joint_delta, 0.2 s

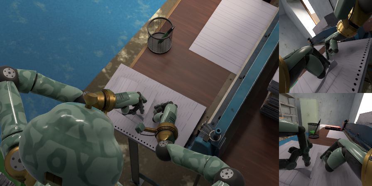R joints 84 17 60 103 2 54 -24, 451 52 29, 24 64 -73, 97 -17 17, 0, tips 18 36 68, 15 36 103, 5 36 62. L joints 96 56 54 121 1 21 -75, 408 84 46, 15 -39 -91, -83 45 -33, 0, tips 18 -37 68, 14 -40 105, 5 -37 63. Torso joints 659. Camera -34 -206 1309, 35 23 -91, 54 -84 -1

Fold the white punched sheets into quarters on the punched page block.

R497497499493500497500500t500501500i498508502m500500500 L494506500511492507500500t500500500i500500500m500500500
